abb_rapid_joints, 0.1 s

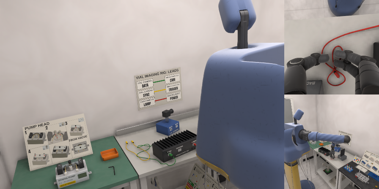R joints 92 63 -122 124 -64 -16 78, 532 -386 22, -1 0 -100, 36 93 -1, 11, tips 0 -18 158, 15 16 159, -15 16 159. Torso joints 828. Base. Camera -505 833 860, 81 -52 -29, -56 -82 -11
MoveAbsJ [91.5,62.8,-121.6,123.6,-64.3,-15.7,78.2], vmax, fine, tool0;
g_MoveTo 11.2;
Set_thumb [0.0,-17.6,158.2];
Set_index [15.2,16.0,159.3];
Set_middle [-15.2,16.2,159.4];
Set_torso [828.0];
Set_base [0.0,0.0,0.0];

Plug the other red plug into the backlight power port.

MoveAbsJ [92.2,62.4,-123.7,123.4,-62.2,-16.1,76.2], vmax, fine, tool0;
g_MoveTo 12.5;
Set_thumb [0.0,-18.3,158.6];
Set_index [15.2,16.6,159.6];
Set_middle [-15.2,16.9,159.7];
Set_torso [820.9];
